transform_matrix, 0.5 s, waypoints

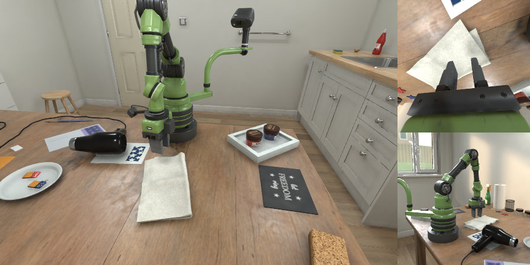R 175 -163 84, 0 0 -100, -57 82 0, 31. Camera 669 -383 424, -70 53 -48, 60 80 0
matrix: -0.820 -0.572 0.001 0.175 -0.572 0.820 0.001 -0.163 -0.001 0.000 -1.000 0.084; gripper: 0.031

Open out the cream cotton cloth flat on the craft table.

matrix: -0.955 0.297 0.002 0.202 0.297 0.955 0.003 -0.224 -0.001 0.003 -1.000 0.081; gripper: 0.033
